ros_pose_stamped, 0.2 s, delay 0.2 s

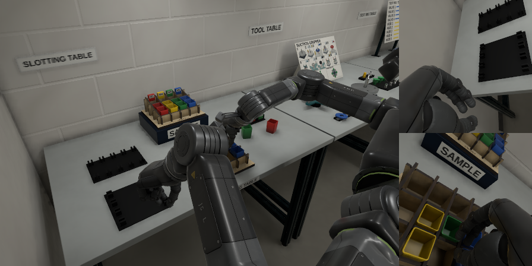R 516 33 109, 0 0 -100, 92 -40 0, 9, tips 15 35 125, 24 59 126, 7 59 125, -10 40 65, -22 39 59. L 411 427 202, 0 0 -100, -98 -21 0, 10, tips 15 -34 125, 24 -59 125, 6 -59 126, -10 -40 66, -21 -39 60. Base. Camera 79 675 634, 57 -63 -53, -75 -66 -1
right_pose: {position: {x: 0.5161, y: 0.0334, z: 0.1094}, orientation: {x: -0.837, y: -0.548, z: 0.000, w: 0.002}}
right_gripper: {position: 0.0091}
right_thumb: {thumb_x: 0.0151, thumb_y: 0.0350, thumb_z: 0.1247}
right_index: {index_x: 0.0242, index_y: 0.0594, index_z: 0.1255}
right_middle: {middle_x: 0.0066, middle_y: 0.0589, middle_z: 0.1251}
right_ring: {ring_x: -0.0098, ring_y: 0.0403, ring_z: 0.0651}
right_little: {little_x: -0.0215, little_y: 0.0395, little_z: 0.0586}
left_pose: {position: {x: 0.4111, y: 0.4268, z: 0.2023}, orientation: {x: 0.778, y: -0.629, z: 0.000, w: 0.001}}
left_gripper: {position: 0.0097}
left_thumb: {thumb_x: 0.0151, thumb_y: -0.0342, thumb_z: 0.1246}
left_index: {index_x: 0.0236, index_y: -0.0587, index_z: 0.1252}
left_middle: {middle_x: 0.0063, middle_y: -0.0590, middle_z: 0.1255}
left_ring: {ring_x: -0.0096, ring_y: -0.0403, ring_z: 0.0657}
left_little: {little_x: -0.0215, little_y: -0.0394, little_z: 0.0596}
base: {forward: 0.0000, left: 0.0000, turn_left: 0.000}

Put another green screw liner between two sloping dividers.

right_pose: {position: {x: 0.5377, y: -0.0725, z: 0.1092}, orientation: {x: -0.874, y: -0.487, z: 0.003, w: 0.004}}
right_gripper: {position: 0.0098}
right_thumb: {thumb_x: 0.0153, thumb_y: 0.0348, thumb_z: 0.1248}
right_index: {index_x: 0.0242, index_y: 0.0586, index_z: 0.1256}
right_middle: {middle_x: 0.0066, middle_y: 0.0588, middle_z: 0.1251}
right_ring: {ring_x: -0.0098, ring_y: 0.0403, ring_z: 0.0652}
right_little: {little_x: -0.0207, little_y: 0.0395, little_z: 0.0592}
left_pose: {position: {x: 0.4111, y: 0.4269, z: 0.2022}, orientation: {x: 0.778, y: -0.629, z: 0.000, w: 0.000}}
left_gripper: {position: 0.0093}
left_thumb: {thumb_x: 0.0151, thumb_y: -0.0346, thumb_z: 0.1244}
left_index: {index_x: 0.0236, index_y: -0.0588, index_z: 0.1251}
left_middle: {middle_x: 0.0063, middle_y: -0.0591, middle_z: 0.1255}
left_ring: {ring_x: -0.0097, ring_y: -0.0402, ring_z: 0.0655}
left_little: {little_x: -0.0215, little_y: -0.0394, little_z: 0.0594}
base: {forward: 0.0000, left: 0.0001, turn_left: 0.000}
